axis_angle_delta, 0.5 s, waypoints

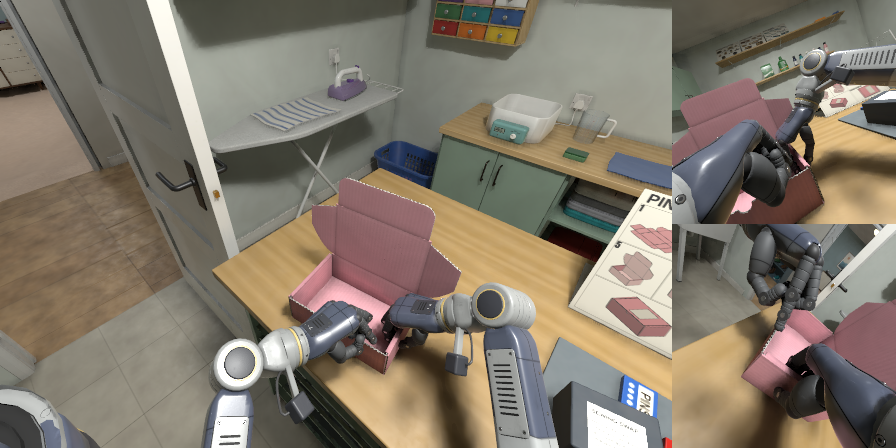R 470 -23 893, 3 9 -100, 31 95 9, 3, tips 18 40 122, 22 59 125, 4 59 124, -12 60 121, -27 60 109. L 415 35 962, 31 -56 -77, -71 40 -58, 0, tips 23 -46 82, 17 -51 126, 6 -44 79, -10 -39 70, -23 -38 63. Base. Head 14 40. Camera 114 20 1487, 74 18 -65, 24 -97 0

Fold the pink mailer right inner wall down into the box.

right position: -0.1 0.0 -0.2; rotation: -0.74 0.60 -0.30 0.2; gripper: 0.0; thumb: 0.3 2.7 -1.4; index: -0.2 -1.5 -0.6; middle: 0.0 -0.9 -0.4; ring: -0.1 -0.2 -0.1; little: 0.0 -0.1 -0.1
left position: 1.1 -2.9 -1.0; thumb: -0.2 0.2 -0.1; index: 0.0 0.3 -0.1; middle: 0.0 0.0 -0.4; ring: 0.0 0.0 -0.3; little: 0.1 -0.1 -0.3
base: 0.0 0.0 0.0
